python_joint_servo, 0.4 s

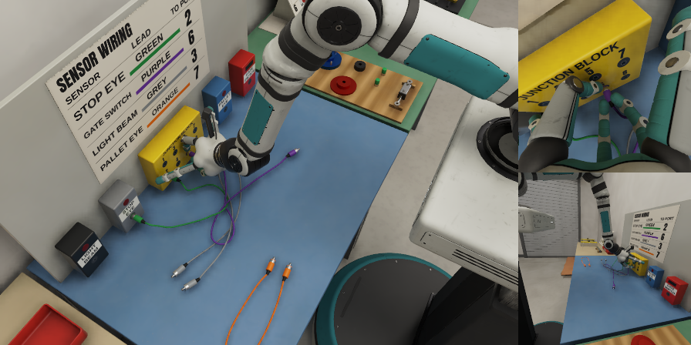R joints -18 63 102 36 -39 153, 709 112 63, 77 -14 -62, -63 -16 -76, 20, tips 0 -19 146, 112 -36 130, 11 13 146, -11 13 146, -113 -37 129. Torso joints 830. Base. Camera 207 618 958, 30 -49 -82, -86 -51 -1
arm.servo_j([-0.312, 1.104, 1.774, 0.629, -0.682, 2.678])
arm.gripper.move(0.020)
arm.move_thumb(0.000, -0.019, 0.146)
arm.move_index(0.112, -0.036, 0.130)
arm.move_middle(0.011, 0.013, 0.146)
arm.move_ring(-0.011, 0.013, 0.146)
arm.move_little(-0.113, -0.037, 0.129)
torso.move(0.830)
base.move(0.000, 0.000, 0.000)

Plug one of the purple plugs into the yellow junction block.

arm.servo_j([-0.318, 1.115, 1.803, 0.588, -0.744, 2.724])
arm.gripper.move(0.033)
arm.move_thumb(0.000, -0.033, 0.147)
arm.move_middle(-0.013, 0.019, 0.130)
arm.move_ring(0.012, 0.018, 0.131)
